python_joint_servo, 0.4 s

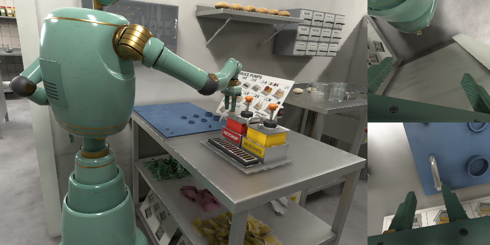R joints 59 32 -37 67 90 -126 80, 580 -339 946, 5 -3 -100, 35 94 -1, 41. L joints -50 -6 7 124 25 -80 45, 70 263 711, 1 2 -100, -53 85 1, 110. Torso joints 372. Base. Camera -522 -974 1271, 72 62 -32, 66 -75 5
right.servo_j([1.031, 0.552, -0.640, 1.172, 1.579, -2.191, 1.398])
right.gripper.move(0.041)
left.servo_j([-0.873, -0.105, 0.127, 2.166, 0.431, -1.400, 0.783])
left.gripper.move(0.110)
torso.move(0.372)
base.move(0.000, 0.000, 0.000)

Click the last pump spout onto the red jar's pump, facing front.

right.servo_j([1.097, 0.450, -0.656, 0.950, 1.424, -2.037, 1.233])
left.servo_j([-0.873, -0.105, 0.127, 2.166, 0.431, -1.399, 0.783])
